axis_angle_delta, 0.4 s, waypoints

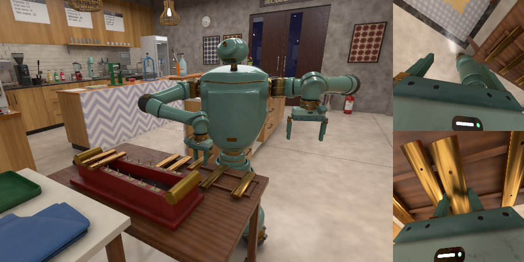R 414 -138 72, 0 0 -100, -35 -94 0, 42. L 468 299 242, -1 0 -100, 0 -100 0, 110. Base. Camera 1352 42 555, -93 -20 -32, -20 98 -3

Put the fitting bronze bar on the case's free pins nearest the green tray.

right position: 4.5 -12.1 9.1; rotation: -0.37 -0.13 0.92 0.4; gripper: 3.2
left position: 0.0 0.0 0.0
base: 0.0 0.0 0.0
